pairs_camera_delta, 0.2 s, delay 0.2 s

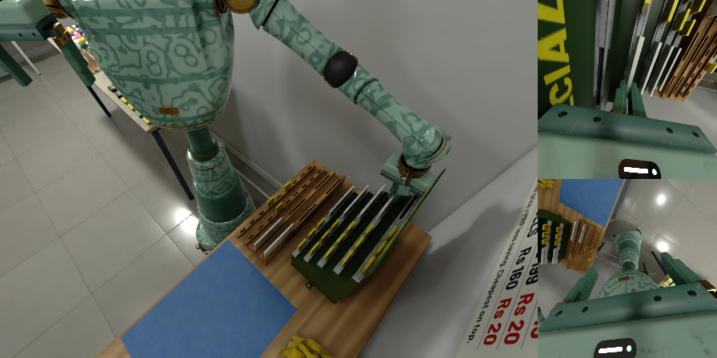R -380 -181 439, 3 57 82, -100 -1 4, 110. L 358 47 705, 7 60 80, -71 -53 46, 5. Base. Camera 959, -3 -57 -82

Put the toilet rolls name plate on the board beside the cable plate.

R: position x=+0 y=+0 z=+0 | L: position x=+0 y=+5 z=+6 grip=-5 | base forward=+0 left=+0 turn_left=+0.0
